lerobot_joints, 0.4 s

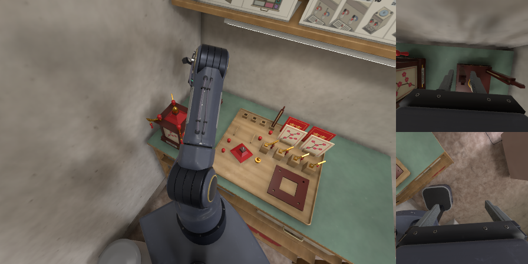R joints 27 1 0 83 -18 87 -28, 343 -462 418, 0 0 -100, 0 -100 0, 110. L joints 41 45 -30 57 -2 56 63, 339 734 155, -12 22 -97, 87 49 0, 40. Torso joints 550. Base. Head 62 55. Camera 6 65 793, 27 51 -82, 88 -47 0
{"right_j1.pos": 27.1, "right_j2.pos": 0.9, "right_j3.pos": 0.1, "right_j4.pos": 82.9, "right_j5.pos": -17.8, "right_j6.pos": 86.9, "right_j7.pos": -27.6, "right_grip.pos": 100, "left_j1.pos": 41.2, "left_j2.pos": 45.3, "left_j3.pos": -30.0, "left_j4.pos": 57.3, "left_j5.pos": -2.4, "left_j6.pos": 56.0, "left_j7.pos": 63.1, "left_grip.pos": 36, "t1.pos": 550.3, "forward.pos": 0.0, "left.pos": 0.0, "turn_left.pos": 0.0, "pan.pos": 62.0, "tilt.pos": 55.0}

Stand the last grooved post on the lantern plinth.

{"right_j1.pos": 27.1, "right_j2.pos": 0.9, "right_j3.pos": 0.1, "right_j4.pos": 82.9, "right_j5.pos": -17.8, "right_j6.pos": 86.9, "right_j7.pos": -27.5, "right_grip.pos": 100, "left_j1.pos": 35.5, "left_j2.pos": 38.1, "left_j3.pos": -29.7, "left_j4.pos": 61.6, "left_j5.pos": -5.8, "left_j6.pos": 58.7, "left_j7.pos": 57.8, "left_grip.pos": 36, "t1.pos": 550.2, "forward.pos": 0.1, "left.pos": -0.1, "turn_left.pos": 0.0, "pan.pos": 61.9, "tilt.pos": 55.0}
